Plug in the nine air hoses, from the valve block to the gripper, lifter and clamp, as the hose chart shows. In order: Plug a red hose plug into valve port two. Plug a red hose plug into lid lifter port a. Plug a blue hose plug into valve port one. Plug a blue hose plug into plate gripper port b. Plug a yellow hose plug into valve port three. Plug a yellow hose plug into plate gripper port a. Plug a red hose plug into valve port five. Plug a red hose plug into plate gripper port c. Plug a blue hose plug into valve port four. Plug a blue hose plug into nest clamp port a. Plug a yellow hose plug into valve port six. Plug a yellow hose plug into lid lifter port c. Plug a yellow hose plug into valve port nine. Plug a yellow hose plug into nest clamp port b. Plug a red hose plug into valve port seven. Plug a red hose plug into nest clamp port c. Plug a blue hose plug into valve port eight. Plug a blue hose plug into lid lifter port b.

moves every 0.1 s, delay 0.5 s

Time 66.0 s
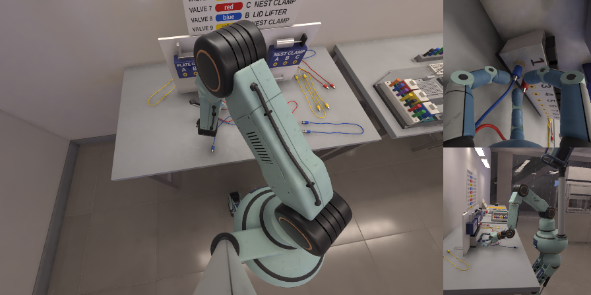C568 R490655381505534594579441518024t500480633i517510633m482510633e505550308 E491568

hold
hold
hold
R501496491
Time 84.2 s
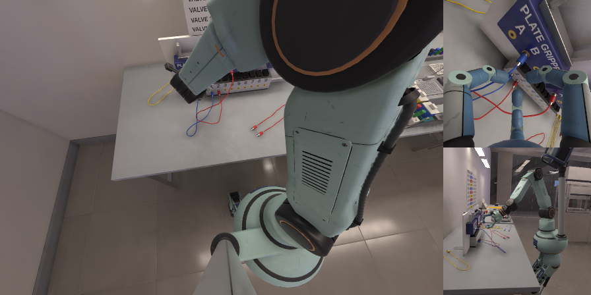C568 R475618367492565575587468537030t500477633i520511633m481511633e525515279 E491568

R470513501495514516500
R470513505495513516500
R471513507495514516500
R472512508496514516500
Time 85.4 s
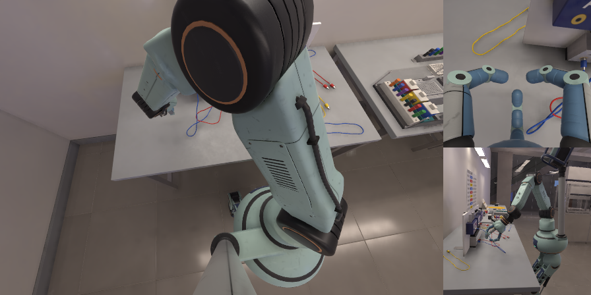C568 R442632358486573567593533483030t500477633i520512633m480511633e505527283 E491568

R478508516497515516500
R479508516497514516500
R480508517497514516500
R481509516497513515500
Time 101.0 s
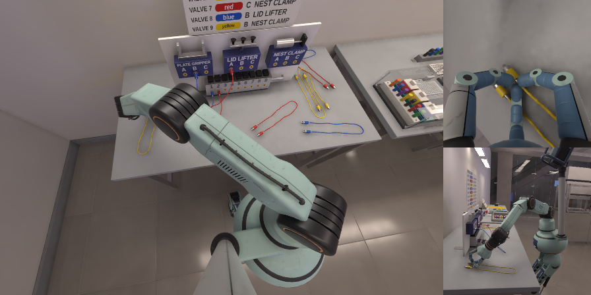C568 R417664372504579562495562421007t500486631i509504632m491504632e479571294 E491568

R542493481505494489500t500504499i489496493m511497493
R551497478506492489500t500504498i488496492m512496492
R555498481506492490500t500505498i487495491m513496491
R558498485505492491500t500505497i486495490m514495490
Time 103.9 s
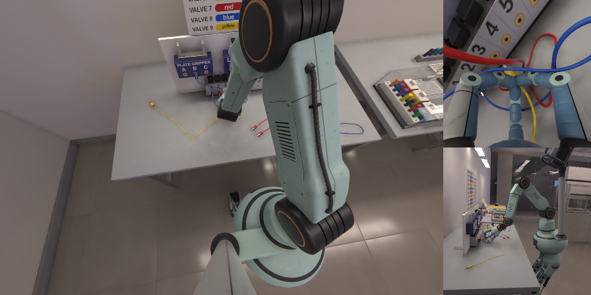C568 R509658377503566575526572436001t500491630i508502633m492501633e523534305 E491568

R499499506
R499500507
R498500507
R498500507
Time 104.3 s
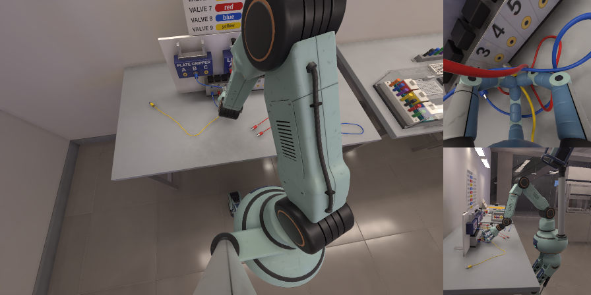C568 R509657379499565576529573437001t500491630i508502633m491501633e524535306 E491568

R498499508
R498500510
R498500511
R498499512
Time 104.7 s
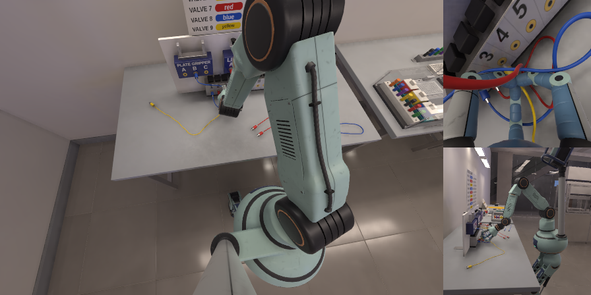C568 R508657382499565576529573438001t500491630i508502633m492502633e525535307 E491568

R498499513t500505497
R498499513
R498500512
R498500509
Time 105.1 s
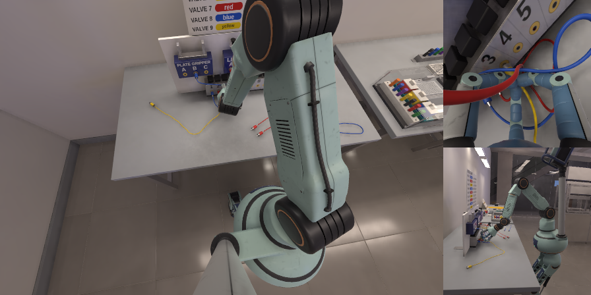C568 R508657384499565576529572438001t500492630i508503633m492503633e525536308 E491568

R499500505
R499500501
R500500498
R500500496
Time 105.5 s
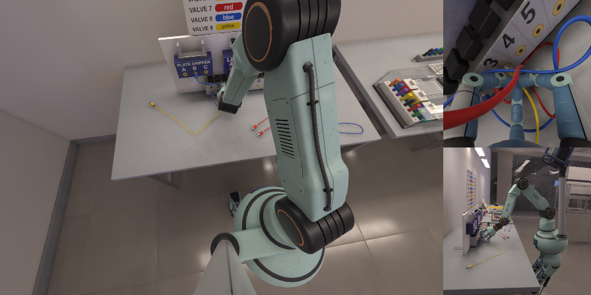C568 R507657386499566575529572438001t500494629i508505633m492505633e525537309 E491568

R500500496
hold
Rt500506496i485493488m516493488
hold
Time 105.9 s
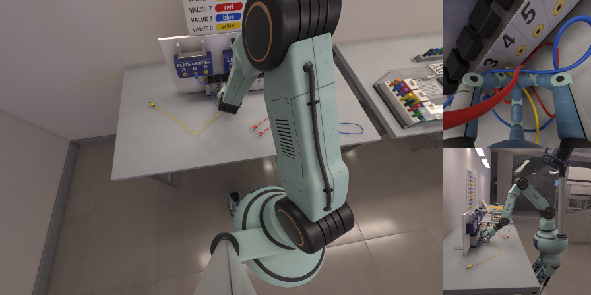C568 R508657385499565576529573438001t500493630i508504633m492504633e525536308 E491568

R500500499m515493488
Rt500502497i490497491m510497491
R500500500t500494500i501503496m499503496
Rt500489502i509507499m491507499
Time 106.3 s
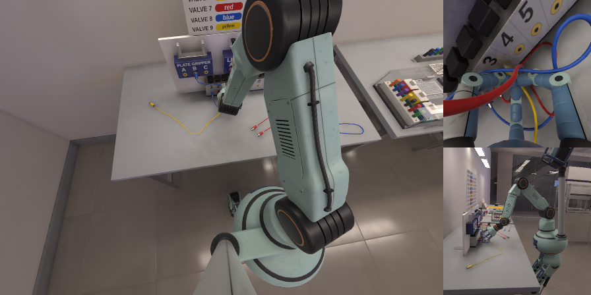C568 R508657384499565576529573438000t500492631i508502633m492503634e525536307 E491568

Rt500488503i510508500m490508500
Rt500490502i509507501m489507501
Rt500496501i504503501m492505501
Rt500499500
Rt500501500
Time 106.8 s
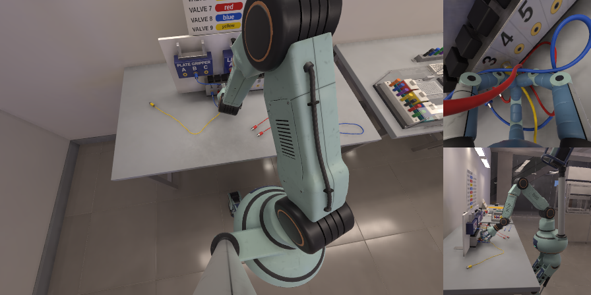C568 R508657384499565576529573438003t500489630i508503632m492503632e525536307 E491568

Rt500502499
R500500501t500501500
Rt500502499i498498499m501499499
Rt500504498i495497497m505497497
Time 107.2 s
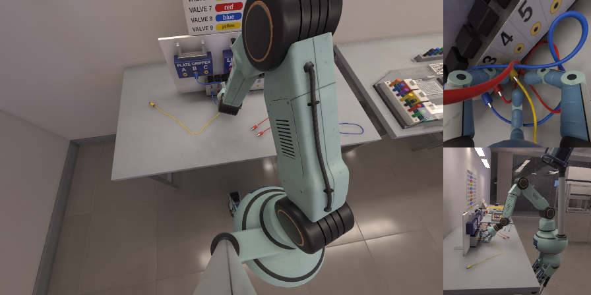C568 R508657384499565576529573438027t500478633i517510632m481511632e525536307 E491568

R500499499t500506497i492495495m508495496
R500497498t500499501i501501501m501499501
R500493495m499500503
R501491493t500496502i505503503
R502490492
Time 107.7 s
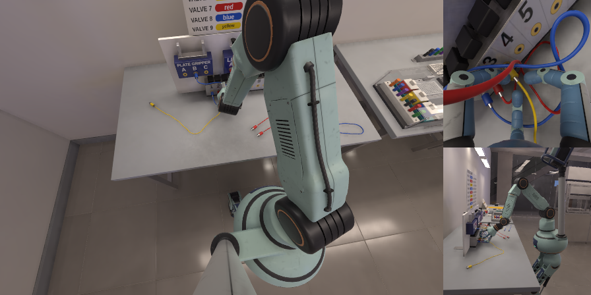C568 R508657384499565576529573438025t500481632i517510632m480512632e525536307 E491568

R502491491
R501494494
Rm500500499
hold
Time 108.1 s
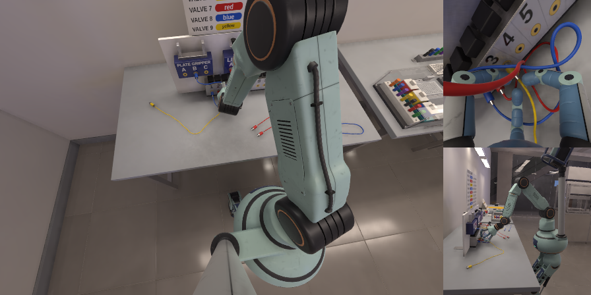C568 R508655382499565576529573438021t500481632i516509632m483510632e525535306 E491568

hold
R501495491
R502489480
R502484470499499501500
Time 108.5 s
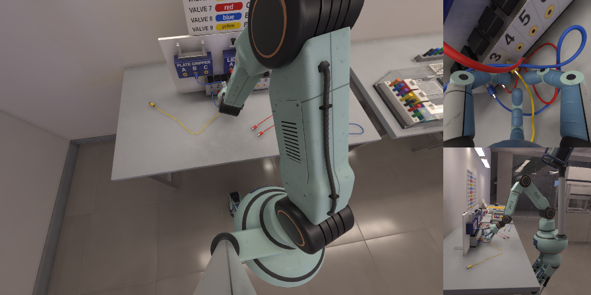C568 R508652380499565576529573438023t500480632i517510633m483510633e526531303 E491568

R499480464499498502500
R489472463499495503500
R477465464498491505500
R467460469497487507500
R460459475497486507500
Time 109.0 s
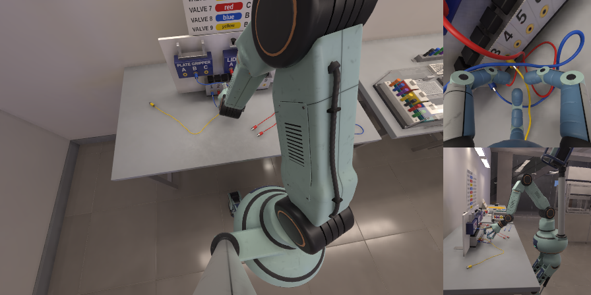C568 R509649374499565576529573438023t500480632i517510633m483510632e527528300 E491568

R453462479497484507500
R447468483497482506500
R439478491496482504500
R433487500496483503500
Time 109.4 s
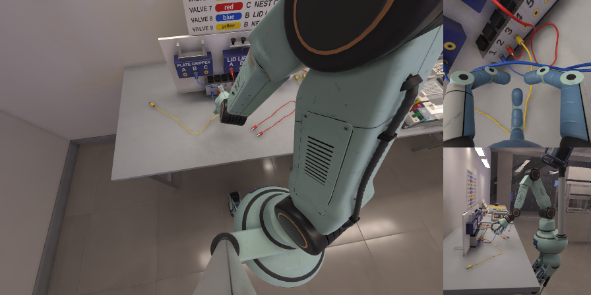C568 R502636358487566574531573439023t500480632i517510633m483510632e531517286 E491568

R431494506496484501500
R432498509496485500500
R442508506494486498500
R453518505492488495500
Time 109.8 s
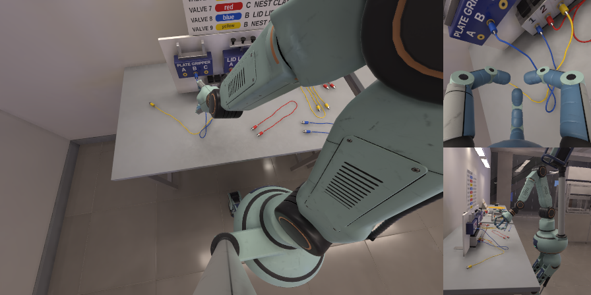C568 R480621349464567565538574445024t500480632i517510633m483510632e537509271 E491568

R455524513492490494500
R454528521493491494500
R457530525495492495500
R463530525496494495500
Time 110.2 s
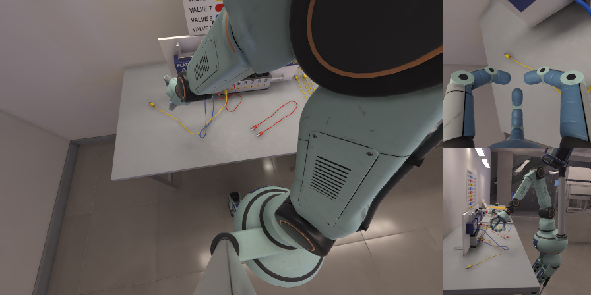C568 R452619351451571551550571450024t500480632i517510633m483510632e529513276 E491568

R469530522497496496500
R474529519499497497500
R480526514500498498500
R485523510500498499500
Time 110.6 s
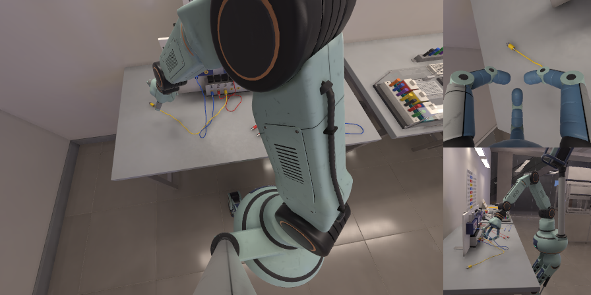C568 R433631358452580535564559451024t500480632i517510633m483510632e515525288 E491568

R490517507500499500500
R494512505
R497506502
hold
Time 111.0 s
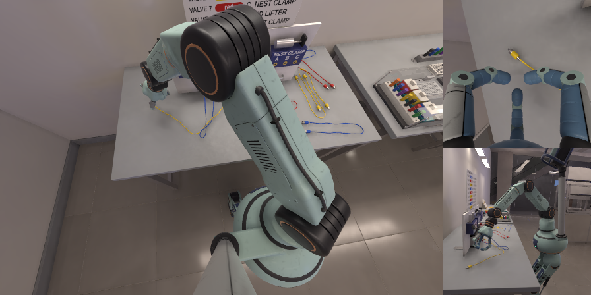C568 R420644367456585529570553453024t500480632i517510633m483510632e503541298 E491568

hold
R500499500502496499500
R500499500504492497500
R500499500506488496500
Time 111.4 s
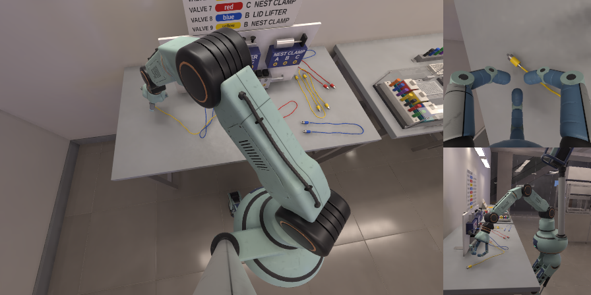C568 R417651369456585528571552453024t500480632i517510633m483510632e498550302 E491568

R500499499508485496500
R501499499510482495500
R501498499511480493500
R501498499512479492500
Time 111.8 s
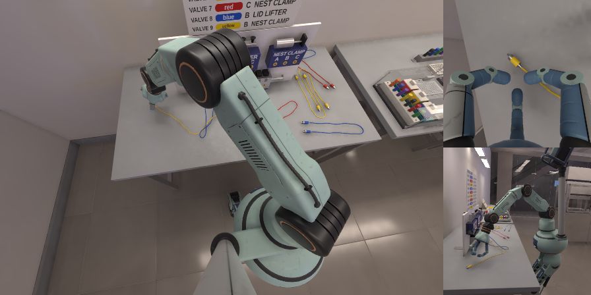C568 R416650369456585528573553457024t500480632i517510633m483510632e498550302 E491568

R501499499512479493500
R501499499511479493500
R501498499512479493500
R501497499512479493500
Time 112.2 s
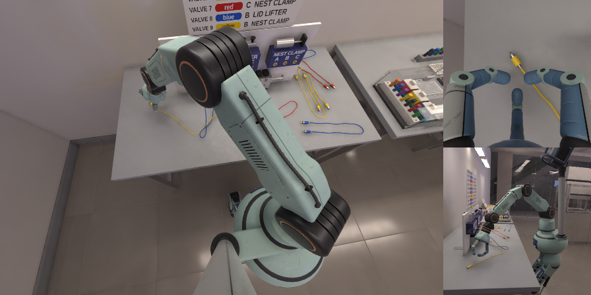C568 R417650369455585529585551483024t500480632i517510633m483510632e498550302 E491568

R501497499512479492500
R501497499511479492500
R501497499511479492500
R502497499512479493500
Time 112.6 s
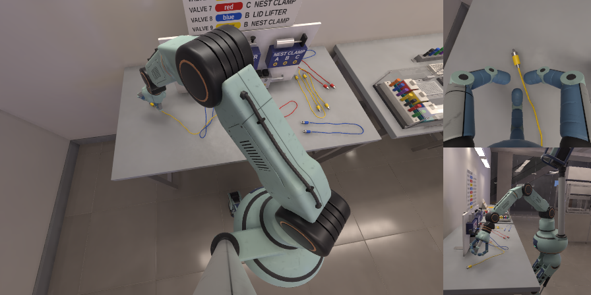C568 R417649369455584530589540520024t500480632i517510633m483510632e498549301 E491568

R502497498512479493500
R502496498512479492500
R502496498511479492500
R502496498511479492500
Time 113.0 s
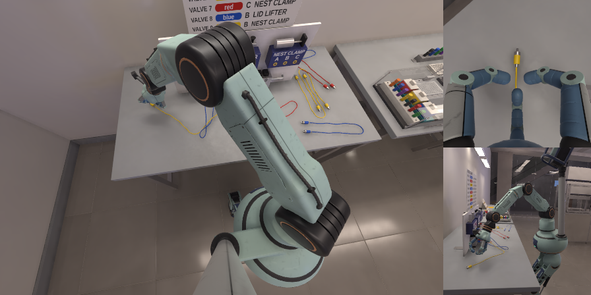C568 R417648368456584531581523554024t500480632i517510633m483510632e499547300 E491568

R502496498512479492500
R502497498511481493500
R501500499509484494500
R498505502507486495500
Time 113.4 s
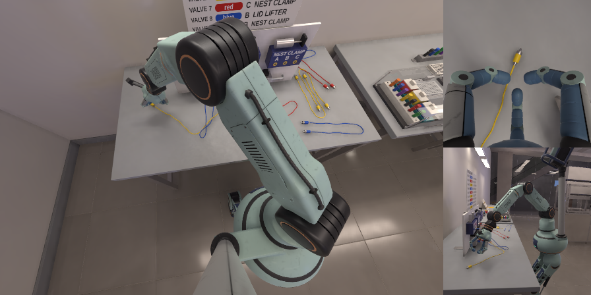C568 R418646368455584532561502579024t500480632i517510633m483510632e500545300 E491568

R496510503506489496500
R495513503504493497500
R495511503502496498500
R497507502501498499500
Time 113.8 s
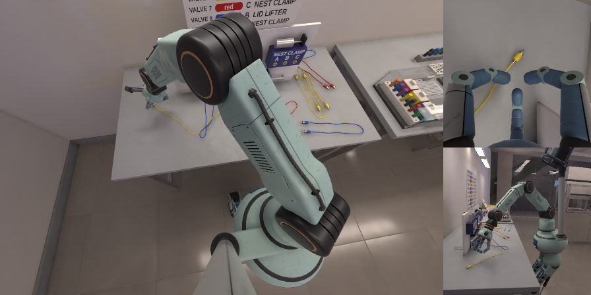C568 R419645367455583533534482592024t500480632i517510633m483510632e501544299 E491568

hold
hold
R495509504
R489519509501500501500
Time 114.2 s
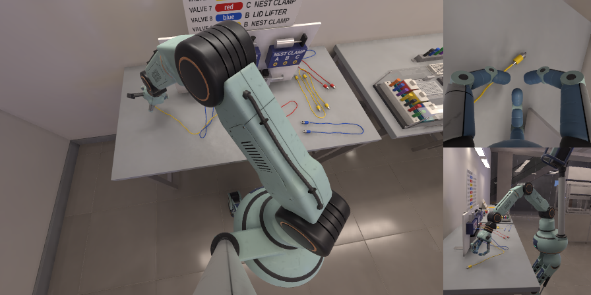C568 R417649368455583533519473594024t500480632i517510633m483510632e499547300 E491568

R486524511
R486522510
R490517507
R495512504
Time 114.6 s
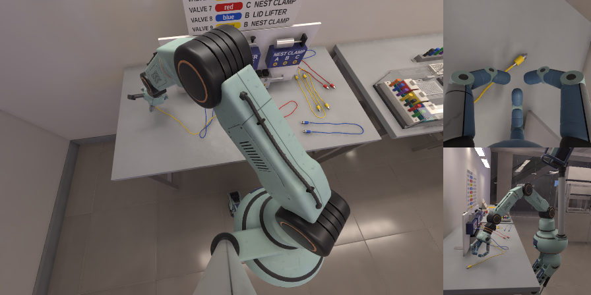C568 R417650369455583533518472594024t500480632i517510633m483510632e498548301 E491568

R498508502
R499505501
R499503501
hold
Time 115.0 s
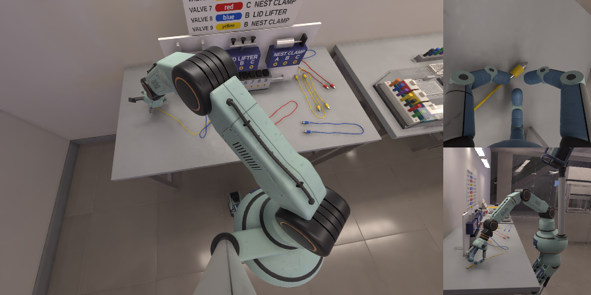C568 R411660373455583533518472594024t500480632i517510633m483510632e494559304 E491568

hold
hold
R500500499
R500501499
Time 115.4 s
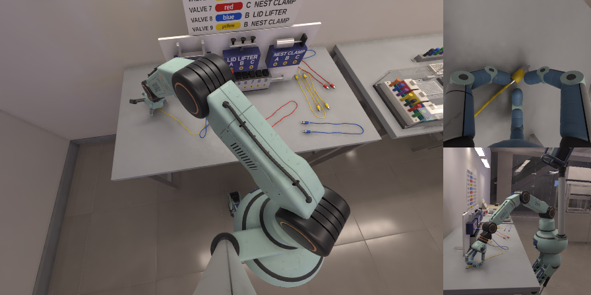C568 R410663374455583533518472594024t500480632i517510633m483510632e492563305 E491568

R501503499
R501505499
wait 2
Rt500505500i496498500m504498500
hold
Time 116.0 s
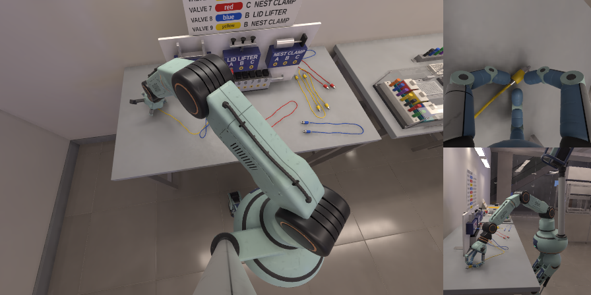C568 R410664374455583533518472594024t500480632i517510633m483510632e492563305 E491568

R500502501i496497500m504498500
Rt500504500i500499500m504497500
R500502500i501500500m504497500
Rt500504500m504497500
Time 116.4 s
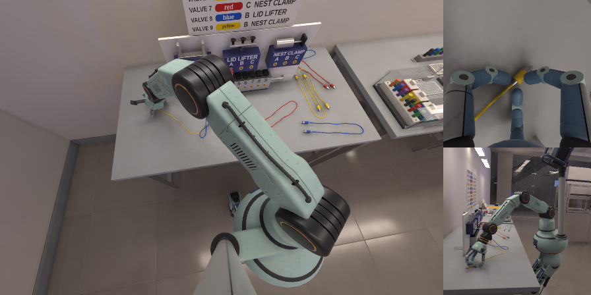C568 R410665373455583533518472594023t500481632i517510633m483510632e492564305 E491568

Rt500499500m504498500
Rm504498500
Rt500501499i497498499m502499498
R499502500t500504498i495497497m504498496
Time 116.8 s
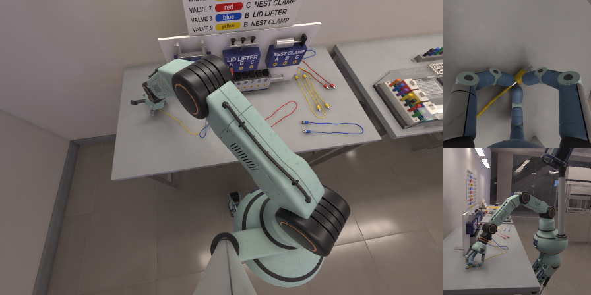C568 R410665374455583534518472594014t500487632i515509633m488507632e492564305 E491568

hold
hold
hold
Rm503498498
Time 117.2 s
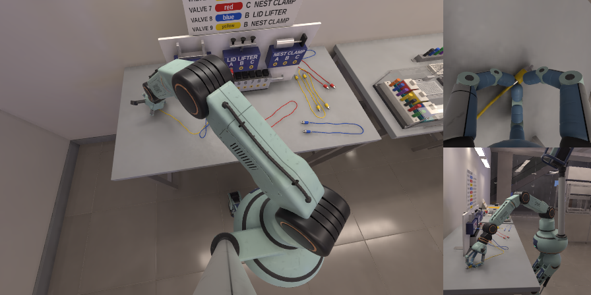C568 R410665374455583534518472594012t500487632i516509633m491505633e492564305 E491568

hold
hold
R500497500
R500493500
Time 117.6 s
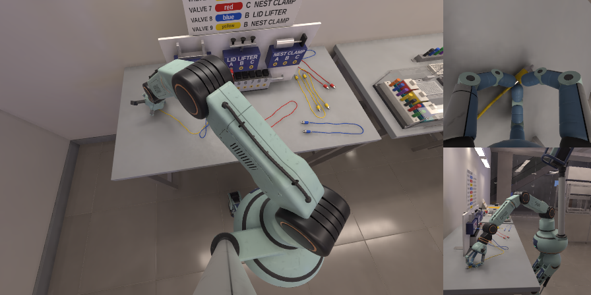C568 R410665373455583534518472594008t500489632i513507630m492505631e492564305 E491568

R499488501t500503499i498499500m504497498
R501486499499501500500i497499499m504497497
R505484495497501501500t500504498m505496496
R510483490496502502500t500505497i496498498m506495495
R518481485494504503500i496498498m507495495
R525480481493506505500t500506496i496498498m508494494
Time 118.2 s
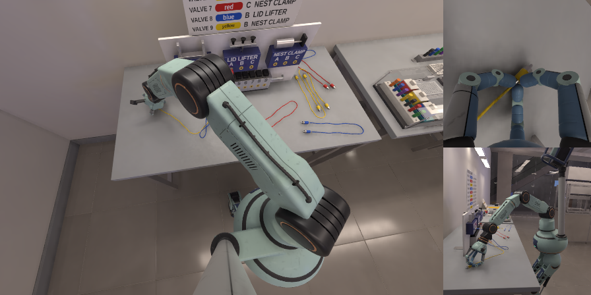C568 R410663373455583533518472594007t500489631i512506630m492506632e492563305 E491568

R531480479494510507500i497498499m508493494
R535481480496514507500t500507496i496498499m509493493
R534480489500516506500i496498498m510492492
R533479497504518505500t500508495i495497497m511492491
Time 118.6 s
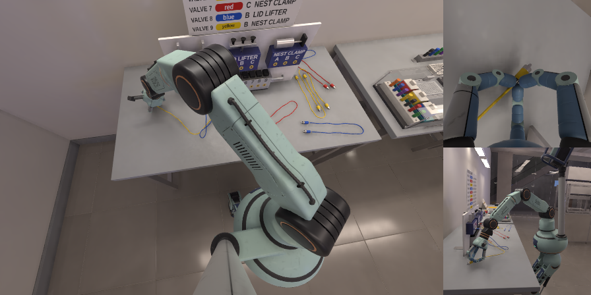C568 R412657371454583532520475595005t500490632i510506629m492506632e495556303 E491568

R534479496505518504500t500509494i494497496m512491490
R536478491505518503500
R539477489506519500500t500509494m512490490
R541478490506520497500
